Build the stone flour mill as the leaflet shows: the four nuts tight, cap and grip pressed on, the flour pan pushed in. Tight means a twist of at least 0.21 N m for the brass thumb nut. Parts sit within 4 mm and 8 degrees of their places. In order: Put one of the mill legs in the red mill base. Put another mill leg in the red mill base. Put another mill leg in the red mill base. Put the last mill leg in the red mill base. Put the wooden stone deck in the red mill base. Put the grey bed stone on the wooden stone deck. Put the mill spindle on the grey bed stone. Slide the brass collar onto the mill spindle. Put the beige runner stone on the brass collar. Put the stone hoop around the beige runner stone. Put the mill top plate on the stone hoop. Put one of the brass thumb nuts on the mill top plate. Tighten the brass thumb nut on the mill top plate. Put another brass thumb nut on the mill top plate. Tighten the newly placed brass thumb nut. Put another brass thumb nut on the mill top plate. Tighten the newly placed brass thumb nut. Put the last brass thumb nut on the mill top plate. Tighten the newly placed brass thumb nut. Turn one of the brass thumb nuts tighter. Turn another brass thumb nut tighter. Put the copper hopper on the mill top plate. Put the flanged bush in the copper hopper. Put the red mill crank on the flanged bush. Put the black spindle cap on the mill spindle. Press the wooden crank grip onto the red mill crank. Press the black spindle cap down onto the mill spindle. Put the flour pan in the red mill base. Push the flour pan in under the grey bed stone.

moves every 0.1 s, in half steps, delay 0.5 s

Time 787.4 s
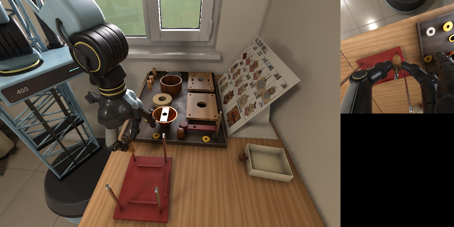C540 R461592330500600500544500590017t500478675i530595677m500518677r470595676e394432355

R500514500
R498512501
R498510501
R500510500
R500512500
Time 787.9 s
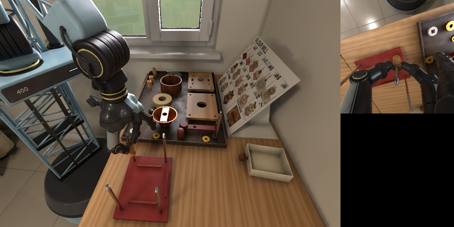C540 R461595330500600500543500590017t500478675i530595677m500518678r470595676e395434354

R500512500
R498512501
R500512500
R499510498
R500510500e512504506
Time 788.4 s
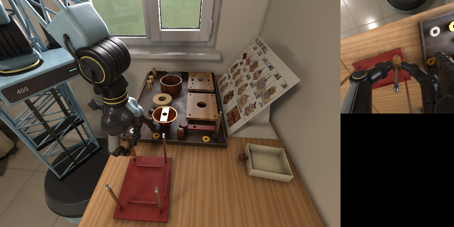C540 R461599330500600500543500590017t500478675i530595677m500518678r470595676e397435353

R498510501e512504506
R500512503e510504502
R500512500e507506497
R501512502e507506497
R501510502e507506497
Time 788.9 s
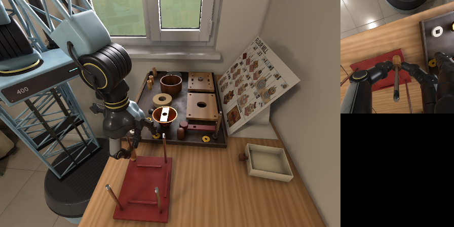C540 R461602330500600500543500590017t500478675i530595677m500518678r470595676e399437352

R501510502e509506498
R500512503e509506498
R498510501e506506498
R498506501e502502499
R500500500
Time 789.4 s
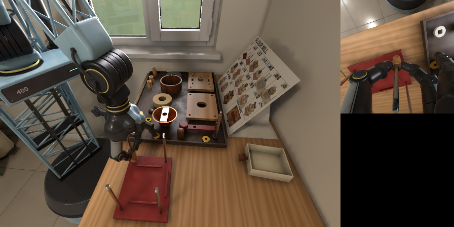C540 R461605330500600500543500590017t500478675i530595677m500518678r470595676e402438352

hold
hold
hold
hold
hold
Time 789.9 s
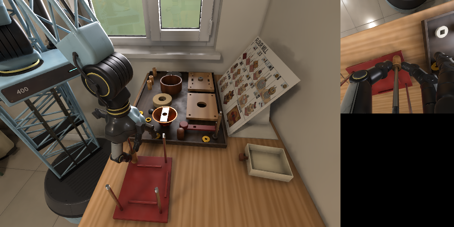C540 R461606330500600500543500590017t500478675i530595677m500518677r470595676e403439351

Rt500509497m500488496
R501500502t500504499m500495499
Rt500499500m500501500
hold
Rt500499500
Rm500501500
Rt500498500m500503500
Rt500493500i500509496m500508500r500508496
Rt500488500i500517491m500511500r500516491
Ri500521487m500511500r500517491
Rt500494500i500517488r500516490
Rt500499500i500514489r500513491
Rr500511491
Ri500506495r500508493
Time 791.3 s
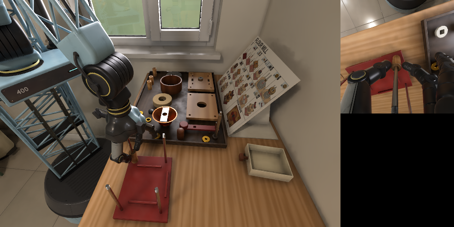C540 R461606330500600500543500590028t500472676i530599675m500524678r470598674e403439352

hold
hold
R497492500
R499480498
R500458500r500501500
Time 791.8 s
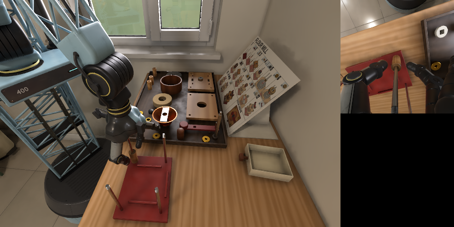C540 R461606330500600500543500590045t500465676i530622659m500533678r470621660e403439352

R502442499
R500424500
R499416498
R499408498
R499408498
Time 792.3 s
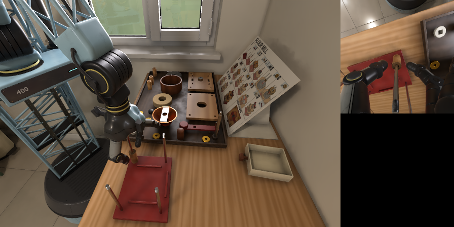C540 R461604330500600500543500590044t500465676i530624657m500533678r470624657e402438352

R498412507500496500500
R499424524501492502500
R500454551501484502500
R504484574501476502500
R503506586500470500500
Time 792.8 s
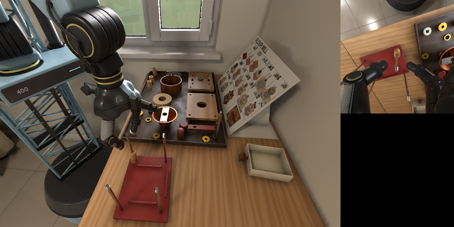C540 R460583330500600500543500590044t500465676i530624657m500533678r470625657e390429359

R501512590500470500500
R501514590500470500500
R504514590500470500500
R504512590500470500500
R500510592501470502500
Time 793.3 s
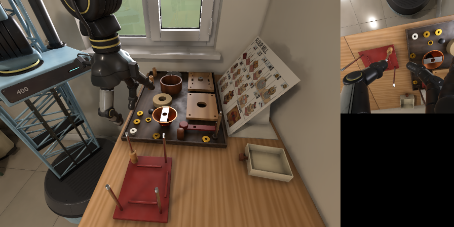C540 R461570341500600500531500595044t500465676i530624657m500533678r470625657e381422369

R500508592501470502500
R500510592503470500500
R502512591502472499500
R502512591502472499500
R504510590500470500500
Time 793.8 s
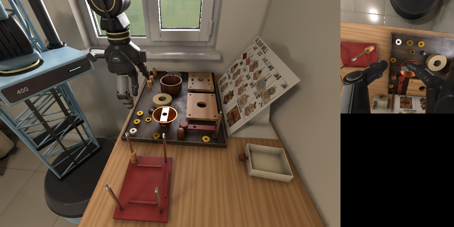C540 R461574365500600499504501600044t500465676i530624657m500533678r470625657e382421375

R501508590501470502500
R499508591503470500500
R499510594502470499500
R499512594502470499500
R501514590500470500500
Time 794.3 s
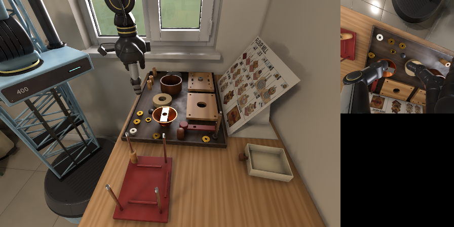C540 R462576388501600499478501598044t500465676i530624657m500533678r470625657e385421381

R502512588501470502500
R502512588503472500500
R502520588502474499500
R504530584502476499500
R503544577500482500500
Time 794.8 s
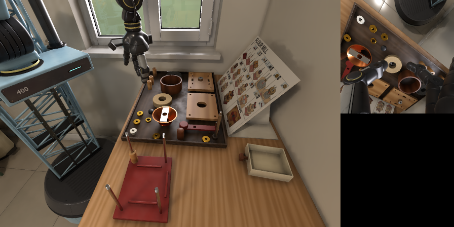C540 R462579412501600499453501588044t500465676i530624657m500533678r470625657e390422385

R503556567500490500500
R501560556e560532539
R500554544502498499500e549528538
R497538528
R497524515
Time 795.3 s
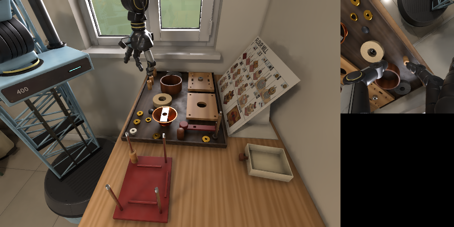C540 R463585434500600500433500574044t500465676i530624657m500533678r470625657e401426391

hold
hold
hold
R499500498
hold
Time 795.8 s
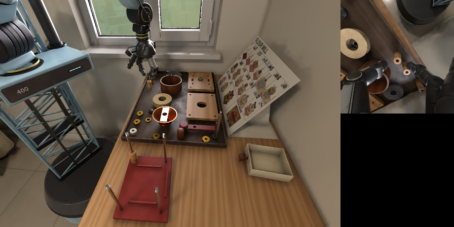C540 R463598446500600500431500572044t500465676i530624657m500533678r470625657e415433399

hold
R500504500
R500510500
R502520499
R502526499
R501530502
